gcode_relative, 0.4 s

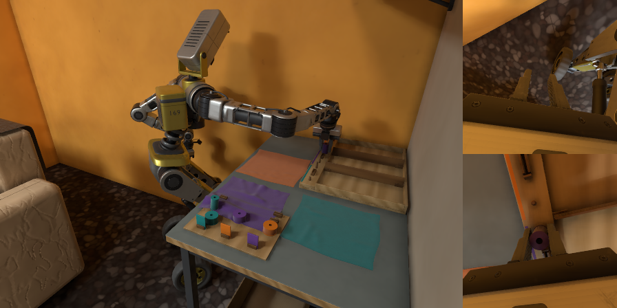R 552 -311 783, 20 17 -97, 66 -75 0, 27. L 29 288 509, -8 14 -99, 11 -98 -15, 30. Base. Camera -246 -1251 1321, 31 84 -44, 94 -35 -1

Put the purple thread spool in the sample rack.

T1 G91 G1 X0.3 Y0.9 Z3.6 A0.1 B-0.3 C0.0 S21.0
